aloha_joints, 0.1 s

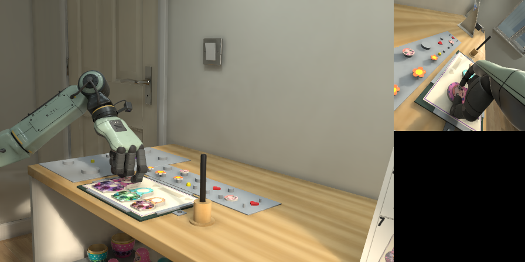R joints 40 20 107 -36 -107 51, 422 -425 815, 0 0 -100, -31 -95 0, 18, tips 23 30 129, 23 81 131, 8 54 75, -14 51 67. Torso joints 525. Camera -414 -1090 1140, 86 48 -18, 49 -87 3
[0.693, 0.349, 1.865, -0.630, -1.876, 0.895, 0.16, 0.023, 0.030, 0.129, 0.023, 0.081, 0.131, 0.008, 0.054, 0.075, -0.014, 0.051, 0.067, 0.525]

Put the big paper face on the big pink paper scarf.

[0.693, 0.349, 1.863, -0.630, -1.875, 0.897, 0.17, 0.023, 0.029, 0.129, 0.023, 0.082, 0.131, 0.008, 0.054, 0.076, -0.013, 0.051, 0.067, 0.525]
